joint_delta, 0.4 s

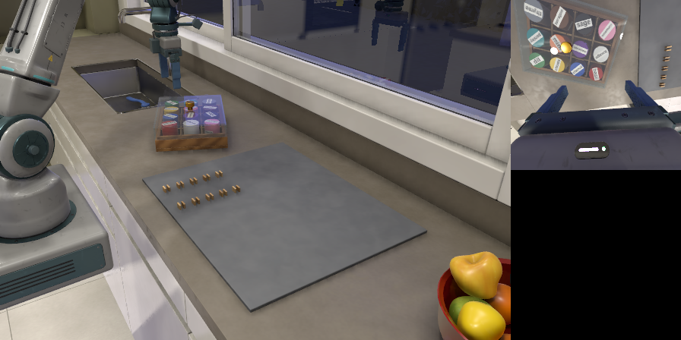R joints -25 30 14 88 -8 63 50, 507 317 205, 1 0 -100, -14 -99 0, 110. Torso joints 613. Base. Camera 12 -847 563, 49 74 -46, 83 -56 0

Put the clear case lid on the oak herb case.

done
